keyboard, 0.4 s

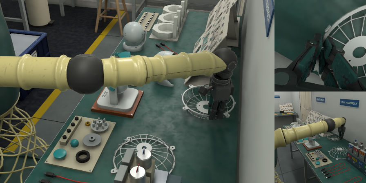R 292 803 1000, 0 100 0, -10 0 99, 7. Base. Camera 844, 0 57 82, 100 1 0

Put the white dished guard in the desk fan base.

> r19 x6
